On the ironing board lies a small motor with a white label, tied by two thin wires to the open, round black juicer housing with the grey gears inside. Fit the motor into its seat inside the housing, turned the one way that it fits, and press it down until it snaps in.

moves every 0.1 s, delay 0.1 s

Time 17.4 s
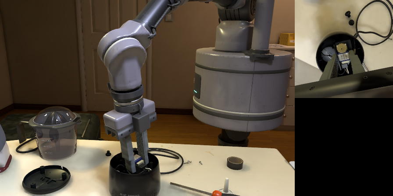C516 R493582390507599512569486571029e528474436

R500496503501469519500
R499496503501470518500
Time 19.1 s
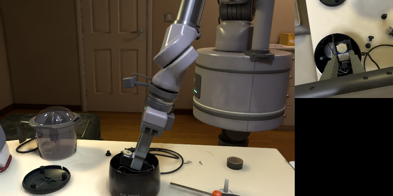C516 R492582393468595501503500600029e539455435

R503500494500507495500
R503501494499505492500
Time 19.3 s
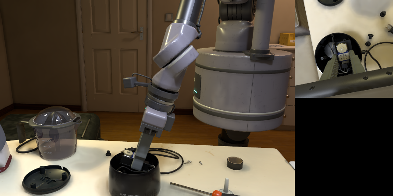C516 R493582392470595503508499600029e539456434

R502501497499503488500
R501503499498501485500
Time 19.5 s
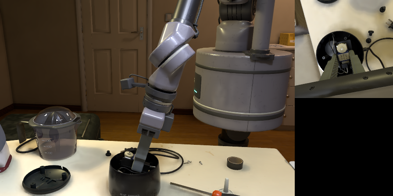C516 R494582391475597504512499599029e538457434

R500503499497500484500
R499502500497500485500
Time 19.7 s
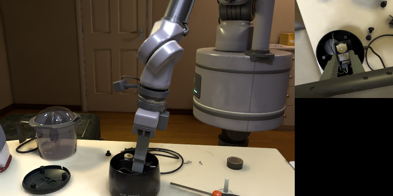C516 R494583391486599503513498599029e535459435

R500502500498500490500
R500504500
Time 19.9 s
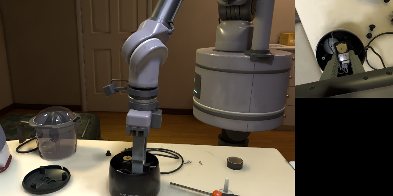C516 R494583390498600502513499599029e531462437

R500507500
R499507500
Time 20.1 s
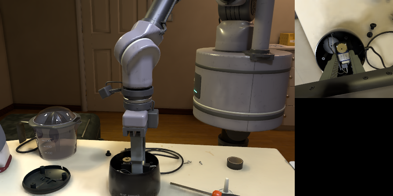C516 R494584390501600501513499599029e530463438

R499511500
R500514500
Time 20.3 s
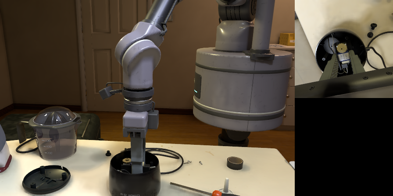C516 R494584390500600500513500599029e530464438

R500515500
R499513500
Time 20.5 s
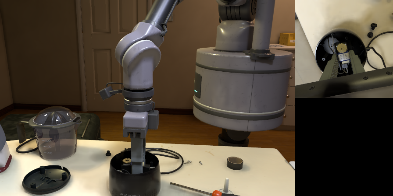C516 R494585390500600500513500599029e530464437

R499508500
R499502500
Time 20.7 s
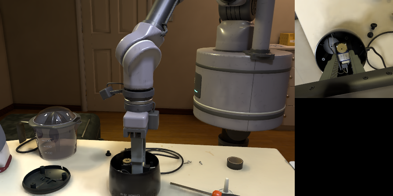C516 R494585390500600500513500599029e530464437

R499497500
R499494500
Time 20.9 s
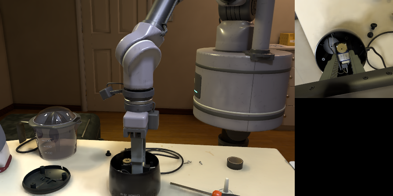C516 R494585390500600500513500599029e530463438

R500493500
hold
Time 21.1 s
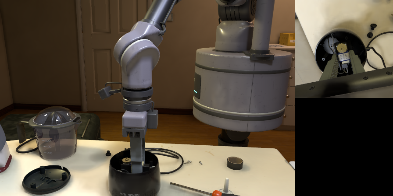C516 R494584390501600501513499599029e530463438

hold
hold
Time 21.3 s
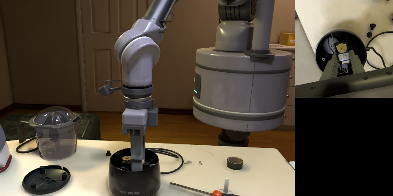C516 R494583390501600501513499599029e530462438

R500502500
R500505500500500500510
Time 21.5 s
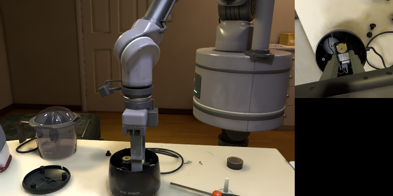C516 R494583390501600501513499599029e530462438

R500504500500500500509
hold
